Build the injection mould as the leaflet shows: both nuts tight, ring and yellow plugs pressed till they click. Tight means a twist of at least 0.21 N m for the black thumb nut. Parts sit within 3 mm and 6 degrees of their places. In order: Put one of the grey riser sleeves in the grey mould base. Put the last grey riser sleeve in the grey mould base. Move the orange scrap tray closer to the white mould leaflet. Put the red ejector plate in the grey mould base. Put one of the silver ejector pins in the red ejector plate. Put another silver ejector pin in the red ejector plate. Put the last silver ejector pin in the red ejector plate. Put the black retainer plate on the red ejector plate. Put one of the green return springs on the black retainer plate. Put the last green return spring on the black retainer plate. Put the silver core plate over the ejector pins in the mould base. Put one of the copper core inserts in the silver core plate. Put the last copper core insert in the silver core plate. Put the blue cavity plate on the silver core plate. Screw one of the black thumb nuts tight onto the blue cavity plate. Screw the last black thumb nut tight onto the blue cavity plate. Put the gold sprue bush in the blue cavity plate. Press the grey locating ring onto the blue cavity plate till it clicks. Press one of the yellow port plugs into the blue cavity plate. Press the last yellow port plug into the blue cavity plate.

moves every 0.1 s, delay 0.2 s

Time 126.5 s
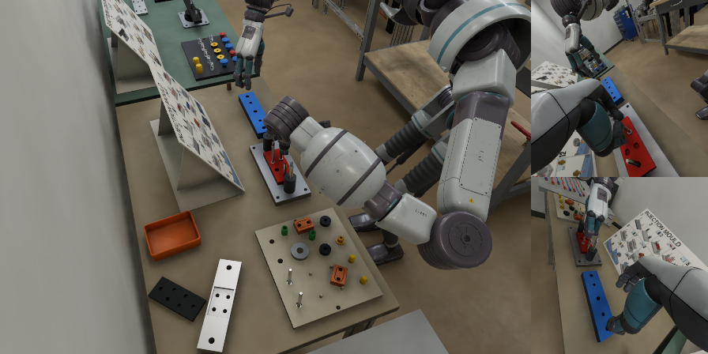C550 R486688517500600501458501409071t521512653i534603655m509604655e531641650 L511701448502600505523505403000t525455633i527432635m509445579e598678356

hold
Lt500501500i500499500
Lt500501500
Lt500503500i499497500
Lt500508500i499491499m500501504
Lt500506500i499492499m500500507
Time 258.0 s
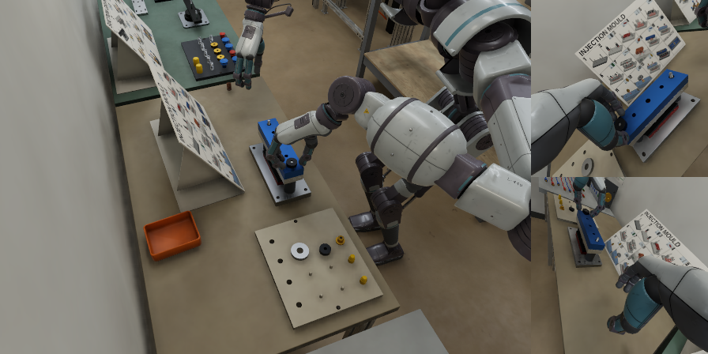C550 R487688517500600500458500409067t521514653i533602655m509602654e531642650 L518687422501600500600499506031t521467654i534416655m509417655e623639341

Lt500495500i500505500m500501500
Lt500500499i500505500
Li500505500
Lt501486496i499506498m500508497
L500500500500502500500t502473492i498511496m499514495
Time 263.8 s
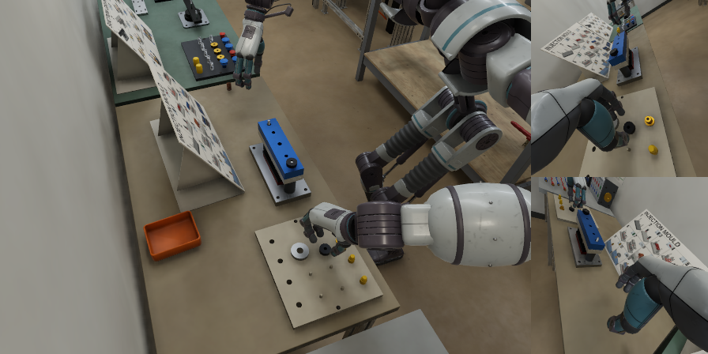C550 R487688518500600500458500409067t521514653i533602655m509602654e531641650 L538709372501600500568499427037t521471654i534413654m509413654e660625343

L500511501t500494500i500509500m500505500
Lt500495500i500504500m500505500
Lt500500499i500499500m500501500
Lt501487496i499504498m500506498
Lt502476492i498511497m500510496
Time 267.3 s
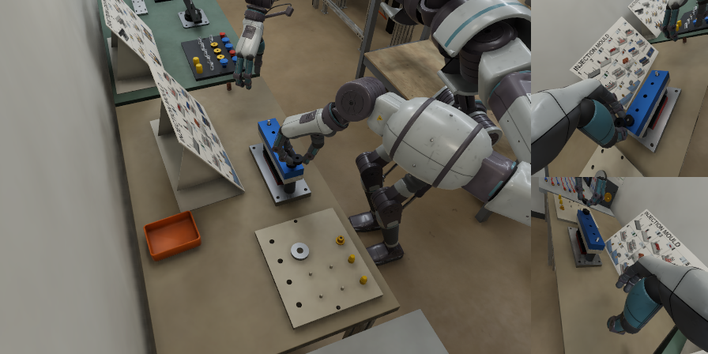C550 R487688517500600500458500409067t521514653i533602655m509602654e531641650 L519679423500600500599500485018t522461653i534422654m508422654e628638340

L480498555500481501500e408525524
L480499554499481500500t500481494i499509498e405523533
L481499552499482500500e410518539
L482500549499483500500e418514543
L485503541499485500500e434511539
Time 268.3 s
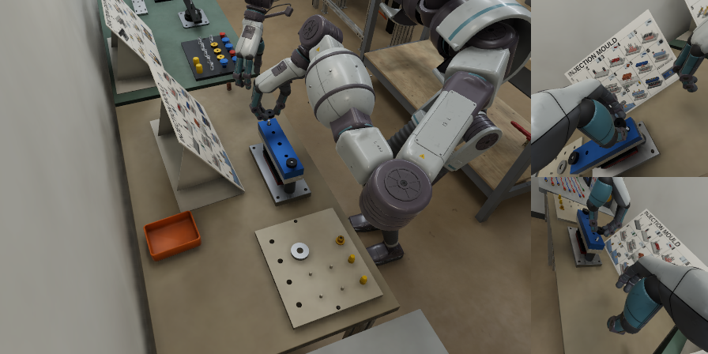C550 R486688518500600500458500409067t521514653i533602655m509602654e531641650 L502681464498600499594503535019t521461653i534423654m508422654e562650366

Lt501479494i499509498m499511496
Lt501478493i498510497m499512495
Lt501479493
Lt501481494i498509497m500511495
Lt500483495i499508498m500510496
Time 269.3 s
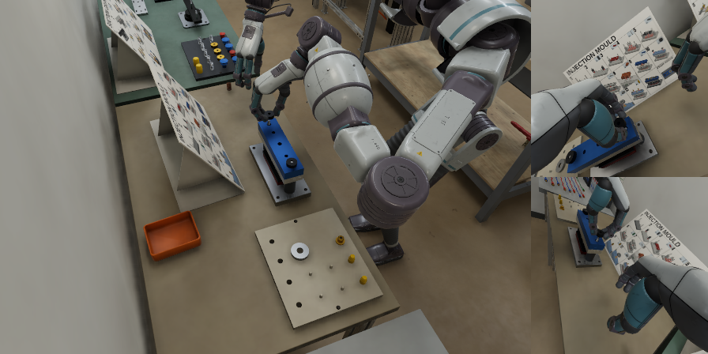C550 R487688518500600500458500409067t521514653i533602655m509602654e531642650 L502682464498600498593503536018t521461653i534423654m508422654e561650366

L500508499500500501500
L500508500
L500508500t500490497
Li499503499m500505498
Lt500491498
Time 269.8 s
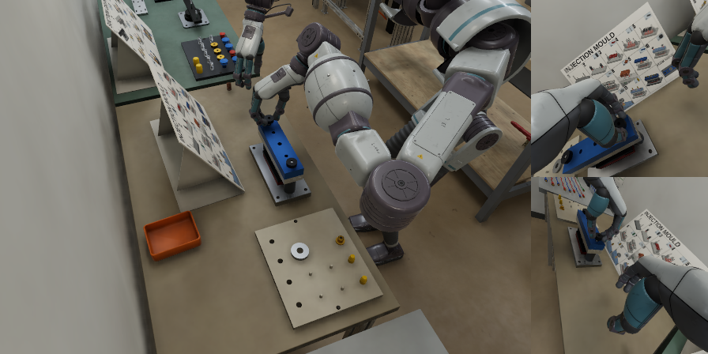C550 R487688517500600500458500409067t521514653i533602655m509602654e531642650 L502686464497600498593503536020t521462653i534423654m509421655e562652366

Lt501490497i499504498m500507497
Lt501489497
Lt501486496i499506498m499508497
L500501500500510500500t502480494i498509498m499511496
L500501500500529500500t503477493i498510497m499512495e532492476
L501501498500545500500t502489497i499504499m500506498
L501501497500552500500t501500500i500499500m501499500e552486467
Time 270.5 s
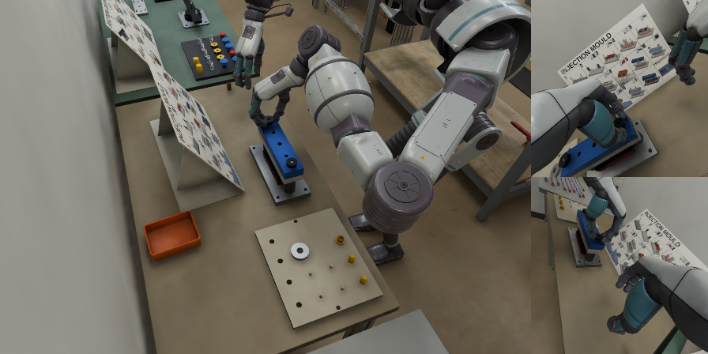C550 R486688518500600500458500409067t521514653i533602655m509602654e531642650 L502687464498600498598503520018t520461653i534424654m508422654e567651362

L499500498501547500500t499501500i500499500e542478473
L496498499501528499500t499502500i500499500m501499500
L494497500501511497500t499501500m500499500e503495498
L493498502t499501500i500498500m500498500
L491499501t499501499i500497500m500496500
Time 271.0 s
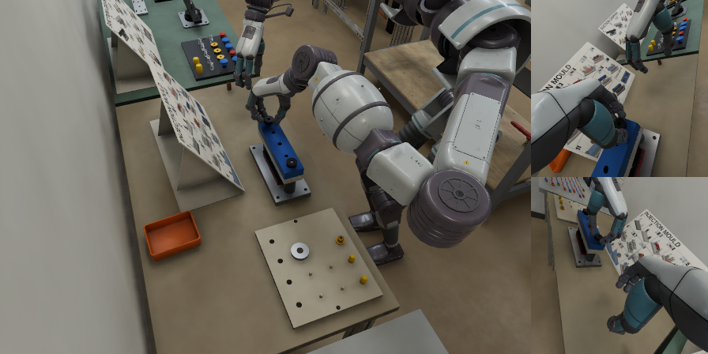C550 R487688518500600500458500409067t521514653i533602655m509602654e531641650 L502686463499600499592500461024t521466653i534421654m509420654e581644353

L486499495501498500500
L480499491500497500500
L477500494500496500500t499493498
L478500502500497500500t500490498
L482500512500497501500t502490499
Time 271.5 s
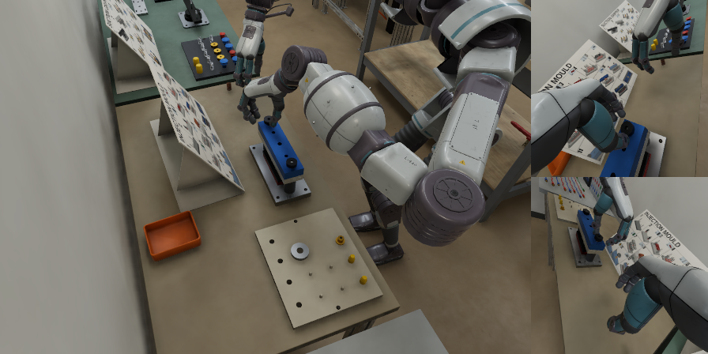C550 R487688517500600500458500409067t521514653i533602655m509602654e531641650 L495686461501600500593499463035t519473653i534419654m509416654e579645354

L489500519500497501500t503491499
L499500522500496501500t503495500
L509500518500496500500t501502501i500499500e487499508
L517500510500496500500t501505501i500498500
L520500502500497500500
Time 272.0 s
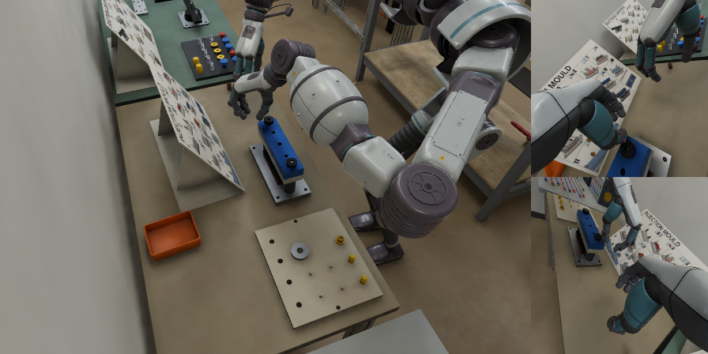C550 R486688518500600500458500409067t521514653i533602655m509602654e531641650 L491686469500600500595500469025t521463652i534418654m509416654e570647360

L519500494500497500500t500507501
L514500486500497500500t498510502
L506501479500497500500t496511502
L498501476500497500500t492511502
L490502476499497500500t488509501
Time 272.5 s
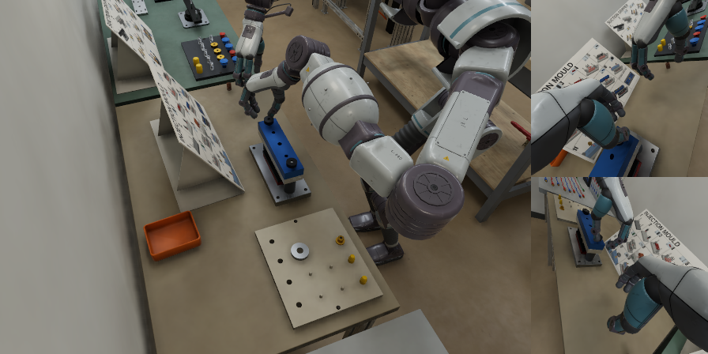C550 R487688518500600500458500409067t521514653i533602655m509602654e531641650 L499686467500600500597500474028t530465653i534417654m509416654e575646357

L483502482499497500500t487501499
L478501493500497500500t491494499e492498505
L479500505500497500500t496493499e484498509
L485500515500497500500t502494499
L493500519500497500500t505494499
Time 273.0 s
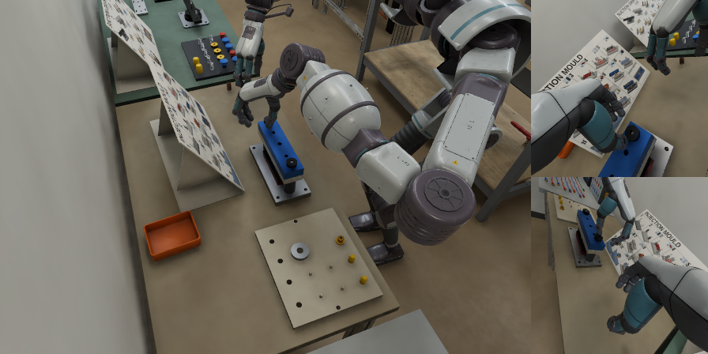C550 R486688517500600500458500409067t521514653i533602655m509602654e531641650 L491686461500600500598500480036t515473653i534417654m509416654e575646356

L503500519500496500500t507495500
L512500516500496500500t508498501
L520500511500497500500t507501501
L521501502500497501500t505505501
L518501491500497500500t503507501
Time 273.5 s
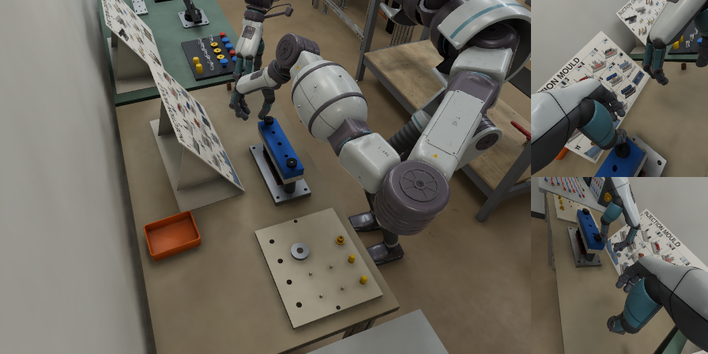C550 R486688518500600500458500409067t521514653i533602655m509602654e531641650 L493686469501600500599499485025t522462652i534417654m509416654e568647361

L512501483500496500500t499508501
L504501478500496500500t496508501e518495488
L497501476499497500500t491507501
L489501478499497500500t490504501
L483501485500497500500t489495500
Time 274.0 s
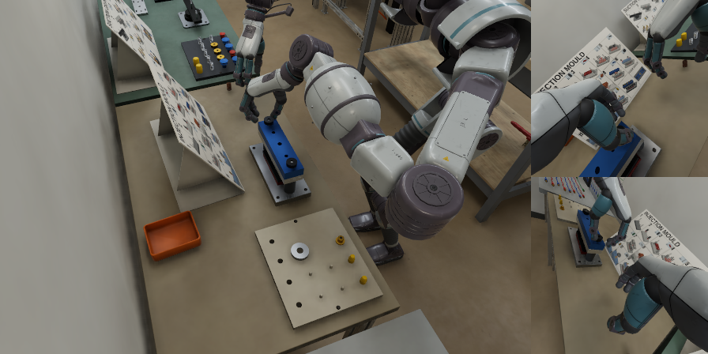C550 R487688518500600500458500409067t521514653i533602655m509602654e531641650 L498686463500600500600500491039t531476654i534417654m509416654e574646357

L478501497500497500500t491490499
L479501508500497500500t494487498
L485500517500497500500t499488498
L495500521500496500500t503490499
L507500519t505495500
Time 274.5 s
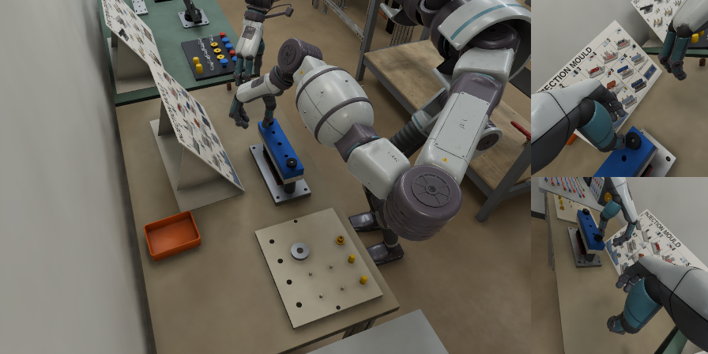C550 R486688517500600500458500409067t521514653i533602655m509602654e531641650 L490686462501600500600499496031t514468653i534417654m509416654e570647359

L515500514500497501500t505499500e491499507
L519500506500496500500t504503501
L519501498500496500500t504507501
L516501488500497500500t501511502
L512501483500497500500t498513502
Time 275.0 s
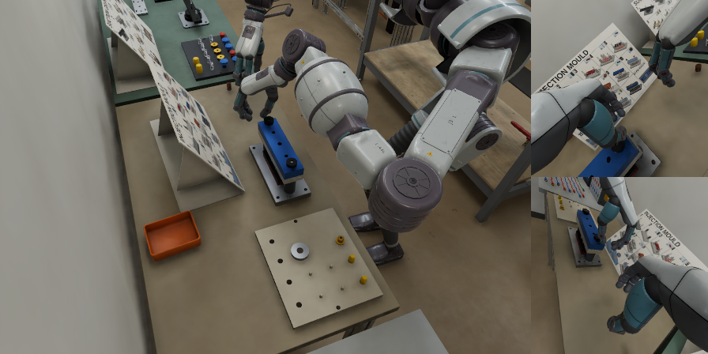C550 R486688518500600500458500409067t521514653i533602655m509602654e531641650 L495686468500600500600500502021t524458651i534417654m509416654e566647362

L507501485t493514502
Lt488513502
Lt487506501
Lt490500500
Lt493496499
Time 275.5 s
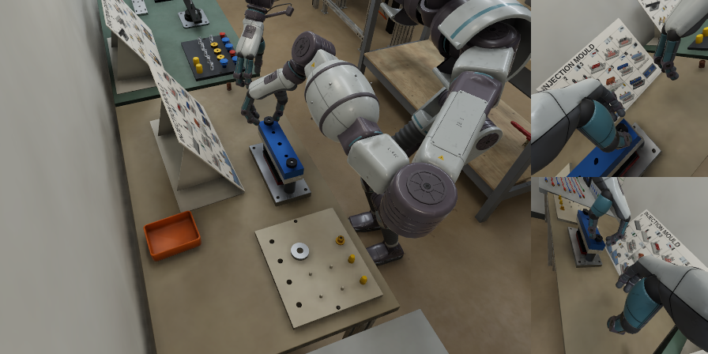C550 R487688517500600500458500409067t521514653i533602655m509602654e531641650 L499686463500600500600500505039t522476654i534417654m509416654e571647359

Lt496493499
L498500496t498492499
L495500488499499500500t500490499
L491500483500497500500t501489498
L486500485500496500500t502487498
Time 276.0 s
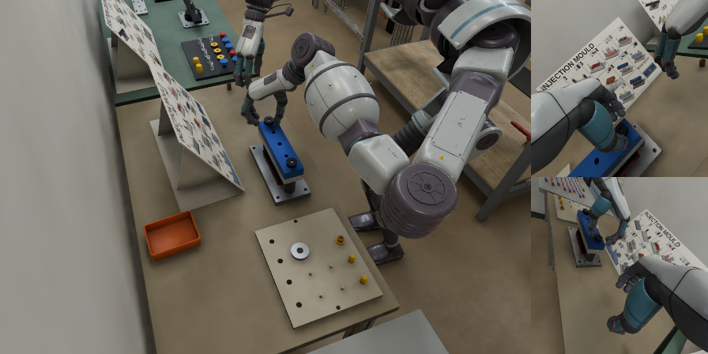C550 R487688518500600500458500409067t521514653i533602655m509602654e531641650 L499687462500600500600500506040t517476654i534417654m509416654e572647359

L483500492500497500500t503488498e498497500
L480499502500497500500t504490499
L481499510500497500500t505492499
L488500517500496500500t505496500
L497500518t502503501
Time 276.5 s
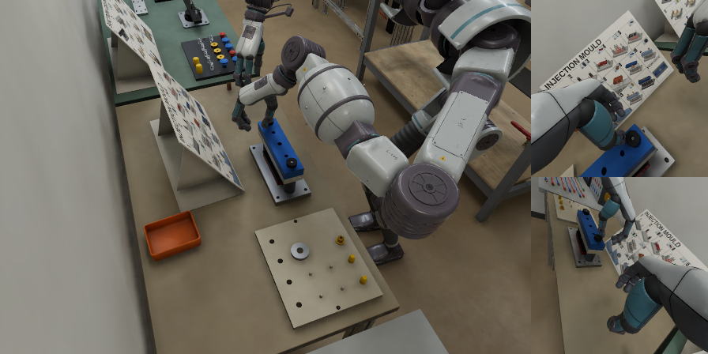C550 R487688517500600500458500409067t521514653i533602655m509602654e531641650 L491687459501600500599499511026t519463652i534417654m509416654e569647360

L507500517500497501500t501506501
L515500512500497501500t500506501i500499500
L518500506500496500500
L519500498499497500500t498509501e503496498
L516501489499497500500t496510501
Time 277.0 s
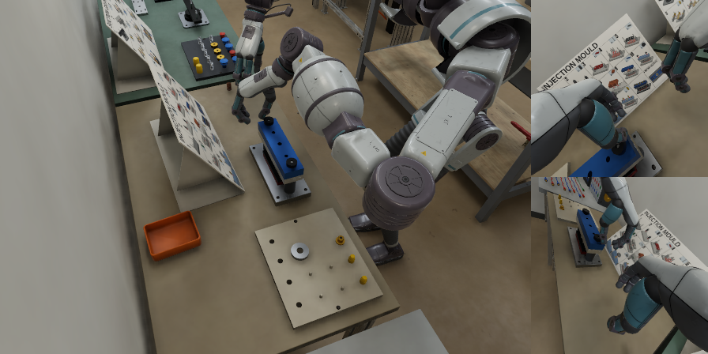C550 R486688518500600500458500409067t521514653i533602655m509602654e531641650 L493686467500600500599500517025t524462652i534416654m509416654e563649365

L512501482500497499500t494510501
L505501477500497499500t491509501
L498501475500497500500t489504500
L489501480500497500500t490496499
L483501489500497500500t494492499
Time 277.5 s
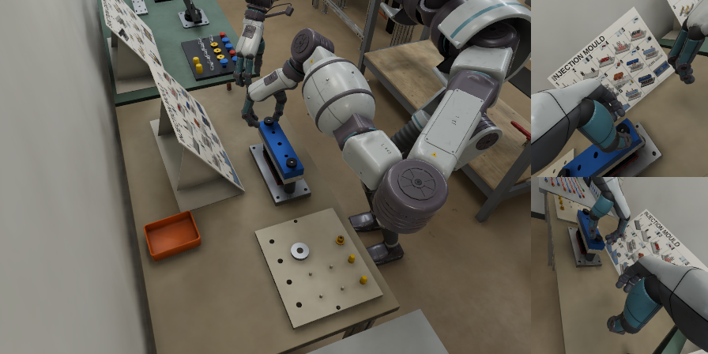C550 R487688518500600500458500409067t521514653i533602655m509602654e531641650 L498686460500600500597500522042t522478654i534416654m509416654e569647360

L480500500500497500500t498492499
L482500507499497500500t501493500
L487500514499496500500t504495500e479499514
L495500518500496500500t506496501
L504501520500496500500t507499501
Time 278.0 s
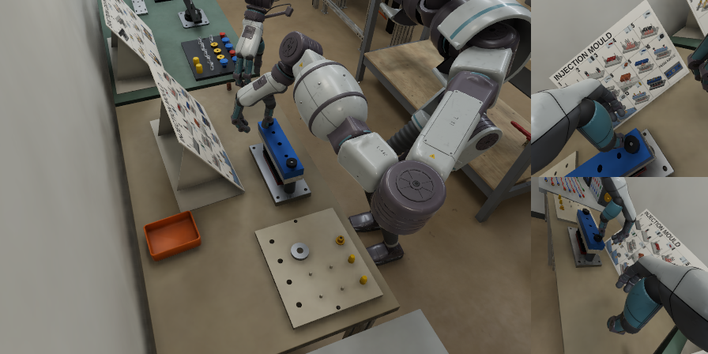C550 R487688517500600500458500409067t521514653i533602655m509602654e531641650 L490687459500600500596500528031t514467652i534416654m509416654e565648363

L512501517500497500500t507502501
L518501510t506505501
L520501501500499500500t504508501
L518500492t501509501
L514501484t497509501
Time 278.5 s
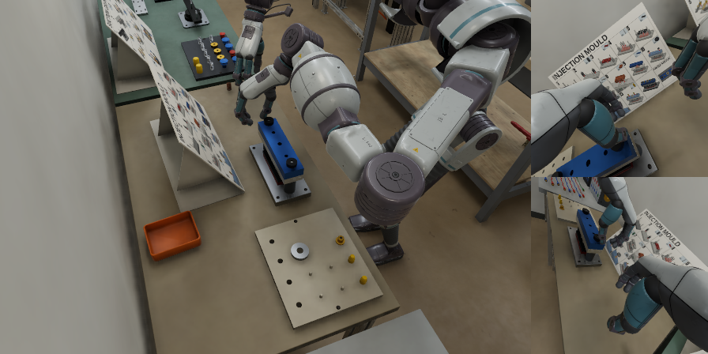C550 R486688518500600500458500409067t521514653i533602655m509602654e531641650 L495687466500600500595500532026t526462653i534416654m509416654e560649367

L508501479t494508501e520495484
L501502477t490504500e519494486
L492501480t489497499
L484501486t490491499
L479501496t495488499
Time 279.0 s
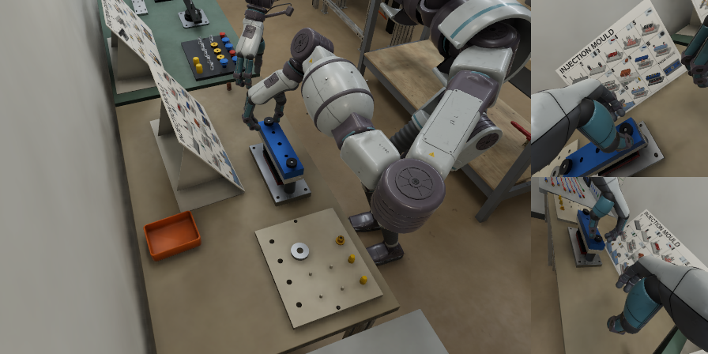C550 R487688518500600500458500409067t521514653i533602655m509602654e531641650 L498687458500600500595500532044t522480654i534416654m509416654e568648361

L479501506t499488499
L484500515t503489499
L493500520t506492499
L504500521t507497500e484500512
L513501518t504502500
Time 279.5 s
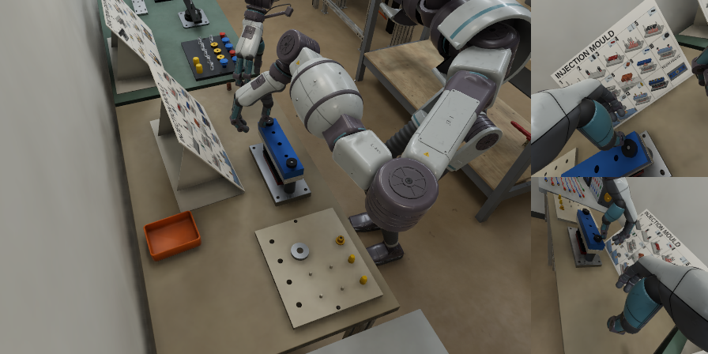C550 R486688517500600500458500409067t521514653i533602655m509602654e531641650 L490687461501600500595499532028t517464652i534416654m509416654e562649365

L521500514t503506501
L525500507t502510502
L526500495t501516504
L520500487t498512502
L511500489t498505501
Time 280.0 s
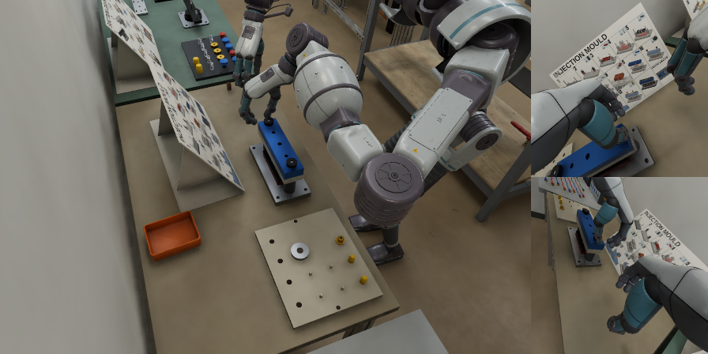C550 R486688518500600500458500409067t521514653i533602655m509602654e531641650 L499687466500600500595500532031t523467653i534416654m509416654e561649366

Lt498500500
Lt499497499
hold
hold
Lt500499500
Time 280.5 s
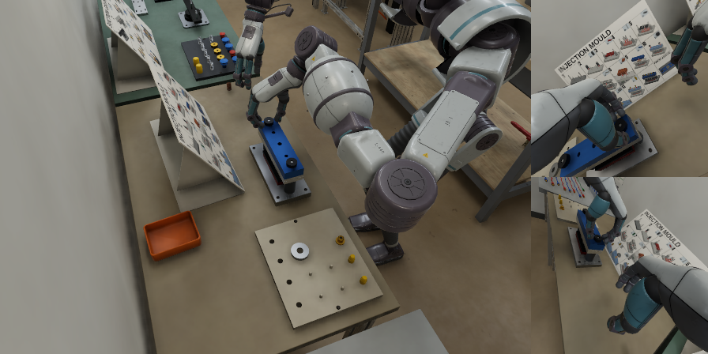C550 R486688518500600500458500409067t521514653i533602655m509602654e531641650 L501687463500600500595500532033t522469653i534416654m509416654e564649364

hold
hold
L501501500m500501500
L503501500t500496500i500503500m500504500
Lt500495500i500504500
Lm500505500
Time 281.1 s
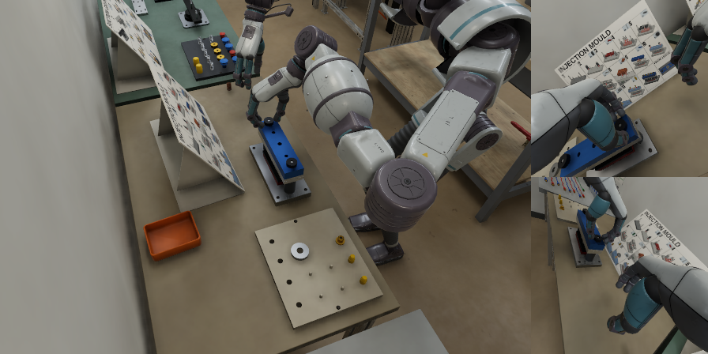C550 R486688518500600500458500409067t521514653i533602655m509602654e531641650 L502687463500600500595500532032t522468653i534416654m509417654e564649364

Lt500496500i500504500m500500501
L500500500t499496500i500504500m500499500
Lt499501500i500504500
Lt500495499i499502500m500504499
Lt502483495i498507498m499511497
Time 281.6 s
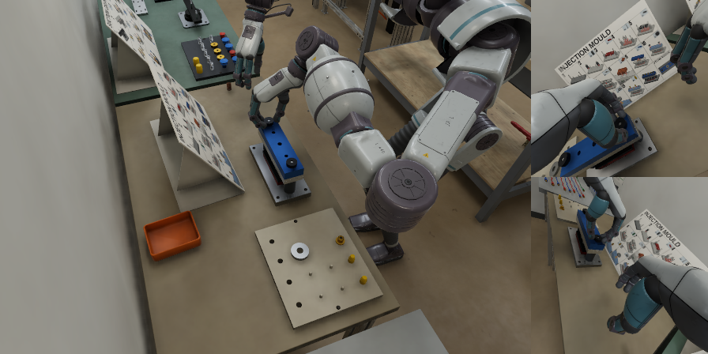C550 R487688517500600500458500409067t521514653i533602655m509602654e531641650 L502687463500600500595500532023t522463653i534421655m509419655e564649364

L500500500500503500500t502479494i498508497m499511496
L500500499500520500500t502477492i498510496m499511495e520493486
L500500499500539500500t502476492i499511496m500511495
L500499498500549500500t502475491m500512495
L500499498501550500500t500470488i498515495m500514494e541492476
